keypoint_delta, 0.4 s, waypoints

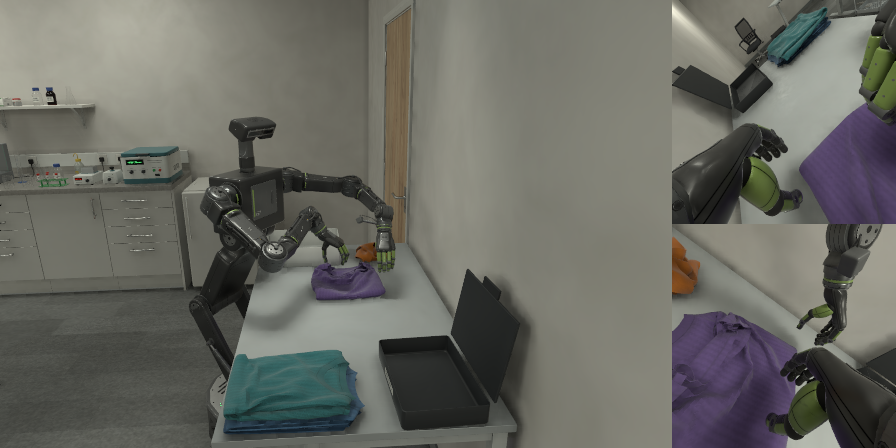R -21 714 1787, -4 100 0, 100 4 -7, 56, tips 15 12 124, 21 82 125, 4 82 125, -12 82 122, -27 85 109. L 170 725 1744, 0 100 4, 5 -4 100, 56, tips 15 -11 124, 21 -82 125, 4 -82 125, -13 -83 121, -28 -85 109. Base. Camera 852, -1 30 95, 100 2 0

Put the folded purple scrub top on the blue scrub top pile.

R485509460502498543488503471t500500500i500500500m500500500r500500500l500500500 L486510486500495515502502506t500500500i500500500m500500500r500500500l500500500 B500500500
